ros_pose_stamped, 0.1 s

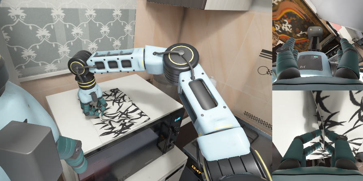R 467 -500 32, -10 -10 -99, -70 -70 14, 0, tips 19 3 125, 19 17 133, -19 15 133, -19 3 122. L 343 -65 282, 0 0 -100, 0 -100 0, 112, tips 19 66 131, 19 -66 131, -19 -66 131, -19 66 131. Camera 254 -27 458, 10 -85 -53, -98 -16 7
right_pose: {position: {x: 0.4665, y: -0.5003, z: 0.0317}, orientation: {x: 0.922, y: -0.382, z: -0.027, w: 0.065}}
right_gripper: {position: 0.0000}
right_thumb: {thumb_x: 0.0186, thumb_y: 0.0028, thumb_z: 0.1253}
right_index: {index_x: 0.0186, index_y: 0.0166, index_z: 0.1330}
right_middle: {middle_x: -0.0186, middle_y: 0.0154, middle_z: 0.1326}
right_ring: {ring_x: -0.0186, ring_y: 0.0028, ring_z: 0.1217}
left_pose: {position: {x: 0.3426, y: -0.0647, z: 0.2823}, orientation: {x: -1.000, y: -0.001, z: 0.002, w: 0.000}}
left_gripper: {position: 0.1117}
left_thumb: {thumb_x: 0.0186, thumb_y: 0.0661, thumb_z: 0.1310}
left_index: {index_x: 0.0186, index_y: -0.0661, index_z: 0.1310}
left_middle: {middle_x: -0.0186, middle_y: -0.0661, middle_z: 0.1310}
left_ring: {ring_x: -0.0186, ring_y: 0.0661, ring_z: 0.1310}

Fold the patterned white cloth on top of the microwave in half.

right_pose: {position: {x: 0.4671, y: -0.4986, z: 0.0318}, orientation: {x: 0.922, y: -0.382, z: -0.020, w: 0.051}}
right_thumb: {thumb_x: 0.0186, thumb_y: 0.0050, thumb_z: 0.1242}
right_index: {index_x: 0.0186, index_y: 0.0111, index_z: 0.1308}
right_middle: {middle_x: -0.0186, middle_y: 0.0111, middle_z: 0.1308}
right_ring: {ring_x: -0.0186, ring_y: 0.0071, ring_z: 0.1189}
left_pose: {position: {x: 0.3431, y: -0.0643, z: 0.2822}, orientation: {x: -1.000, y: -0.001, z: 0.001, w: 0.000}}
